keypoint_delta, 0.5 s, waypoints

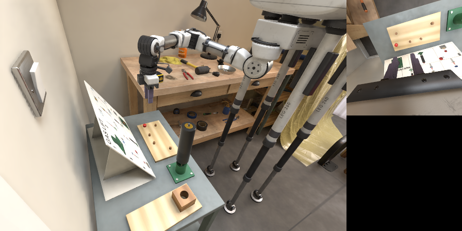R -77 379 638, 0 100 0, 44 0 -90, 33. Camera 593, 5 59 81, 100 -9 0

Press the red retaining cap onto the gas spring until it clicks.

R473645538495500510504501492
